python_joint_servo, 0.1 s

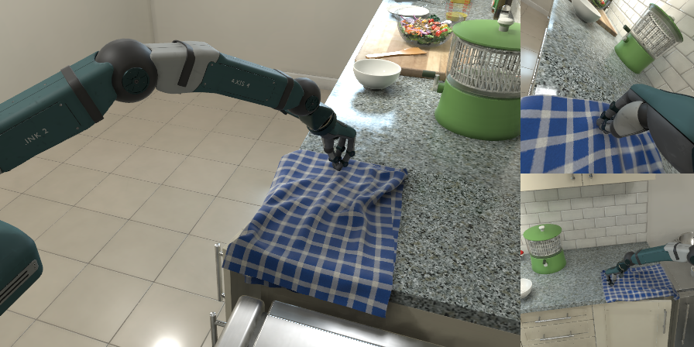R joints 41 61 54 26 0, 654 -495 925, 3 -2 -100, 75 -66 4, 0, tips 14 47 123, 22 49 125, 4 46 124. Torso joints 631. Camera -310 -640 1523, 79 27 -55, 33 -94 1
arm.servo_j([0.715, 1.066, 0.942, 0.450, 0.001])
arm.gripper.move(0.000)
arm.move_thumb(0.014, 0.047, 0.123)
arm.move_index(0.022, 0.049, 0.125)
arm.move_middle(0.004, 0.046, 0.124)
torso.move(0.631)

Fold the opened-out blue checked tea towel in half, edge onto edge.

arm.servo_j([0.714, 1.067, 0.942, 0.449, 0.001])
arm.move_thumb(0.021, 0.082, 0.101)
arm.move_index(0.017, 0.022, 0.109)
arm.move_middle(0.006, 0.033, 0.117)
